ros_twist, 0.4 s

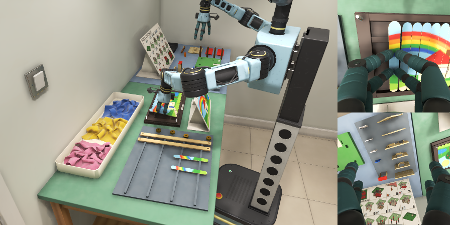R 495 -253 321, 0 0 -100, 0 100 0, 112, tips 19 -66 131, 19 66 131, -19 66 131, -19 -66 131. L 490 248 51, 18 -5 -98, 33 -94 11, 1, tips 19 9 129, 19 -8 129, -19 -8 129, -19 9 130. Base. Camera -69 1231 798, 39 -74 -56, -88 -48 2

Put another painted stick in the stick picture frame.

right_twist: {linear: {x: 0.000, y: 0.000, z: 0.000}, angular: {x: 0.00, y: 0.00, z: 0.00}}
right_gripper: {position: 0.112}
right_thumb: {thumb_x: 0.000, thumb_y: 0.000, thumb_z: 0.000}
right_index: {index_x: 0.000, index_y: 0.000, index_z: 0.000}
right_middle: {middle_x: 0.000, middle_y: 0.000, middle_z: 0.000}
right_ring: {ring_x: 0.000, ring_y: 0.000, ring_z: 0.000}
left_twist: {linear: {x: 0.000, y: 0.004, z: -0.014}, angular: {x: -0.17, y: 0.05, z: -0.01}}
left_gripper: {position: 0.000}
left_thumb: {thumb_x: 0.000, thumb_y: 0.022, thumb_z: 0.012}
left_index: {index_x: 0.000, index_y: -0.031, index_z: 0.020}
left_middle: {middle_x: 0.000, middle_y: -0.031, middle_z: 0.020}
left_ring: {ring_x: 0.000, ring_y: 0.034, ring_z: 0.021}
cmd_vel: {linear: {x: 0.000, y: 0.000}, angular: {z: 0.000}}
